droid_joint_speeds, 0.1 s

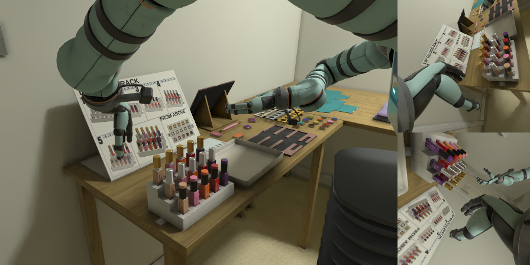R joints 45 60 -68 140 -4 -80 29, 454 -138 220, 93 -30 -20, 32 95 4, 49, tips 12 9 105, 18 70 106, 4 70 106. L joints 115 60 -130 80 -24 43 100, 575 223 227, 0 0 -100, -46 89 0, 64, tips 12 -1 105, 18 -78 106, 4 -78 106. Torso joints 265. Base. Camera 224 652 466, 37 -85 -37, -92 -40 0

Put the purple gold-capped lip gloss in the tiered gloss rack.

[0.00, 0.00, 0.00, 0.00, 0.00, 0.00, 0.00, 0.01, -0.001, -0.053, -0.009, 0.000, 0.055, -0.010, 0.000, 0.052, -0.009, 0.00, 0.00, 0.00, 0.01, 0.00, 0.00, 0.00, 0.00, 0.000, 0.000, 0.000, 0.000, -0.011, -0.008, 0.000, 0.000, 0.000, 0.000, 0.000, 0.000, 0.00]
